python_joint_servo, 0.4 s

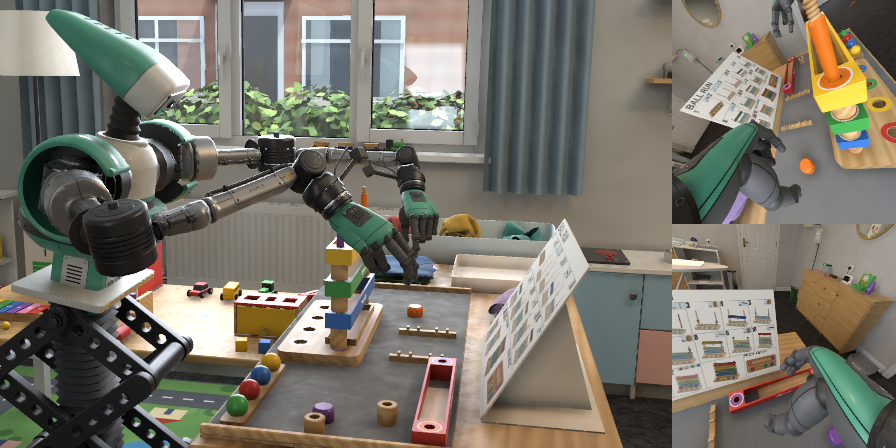R joints 89 55 -68 105 47 -79 99, 633 -228 222, 33 34 -88, 74 -67 2, 66, tips 15 6 124, 23 87 125, 6 87 126, -10 40 66, -21 39 59. L joints 102 44 -92 55 128 -71 -61, 636 248 154, -5 -6 -100, -39 92 -4, 34, tips 15 -13 124, 15 -80 125, 6 -44 74, -10 -40 66, -21 -39 60. Torso joints 187. Base. Camera 731 -1541 549, -14 97 -19, 99 15 1
right.servo_j([1.554, 0.955, -1.185, 1.834, 0.819, -1.383, 1.727])
right.gripper.move(0.066)
right.move_thumb(0.015, 0.006, 0.124)
right.move_index(0.023, 0.087, 0.125)
right.move_middle(0.006, 0.087, 0.126)
right.move_ring(-0.010, 0.040, 0.066)
right.move_little(-0.021, 0.039, 0.059)
left.servo_j([1.785, 0.772, -1.613, 0.961, 2.232, -1.248, -1.070])
left.gripper.move(0.034)
left.move_thumb(0.015, -0.013, 0.124)
left.move_index(0.015, -0.080, 0.125)
left.move_middle(0.006, -0.044, 0.074)
left.move_ring(-0.010, -0.040, 0.066)
left.move_little(-0.021, -0.039, 0.060)
torso.move(0.187)
base.move(0.000, 0.000, 0.000)

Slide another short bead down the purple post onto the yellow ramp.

right.servo_j([1.453, 1.049, -1.245, 1.811, 0.701, -1.311, 1.920])
right.move_thumb(0.015, 0.005, 0.124)
right.move_little(-0.021, 0.039, 0.060)
left.servo_j([1.693, 0.628, -1.613, 0.818, 2.212, -1.225, -1.257])
left.move_middle(0.007, -0.044, 0.075)
left.move_ring(-0.010, -0.041, 0.066)
torso.move(0.189)
